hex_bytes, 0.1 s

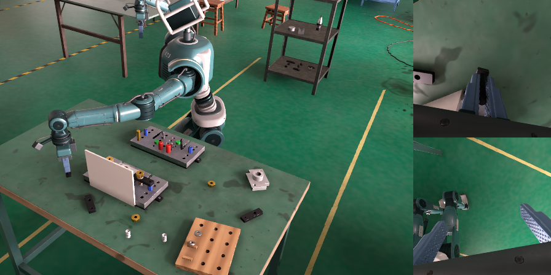R -335 737 2133, 0 100 0, -9 0 100, 110. L -478 920 1109, 0 100 0, -39 0 92, 9. Base. Camera 1003, 3 56 83, 100 -5 0

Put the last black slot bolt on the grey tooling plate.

8008008008008008000007918C178380F80084EFFF800800800
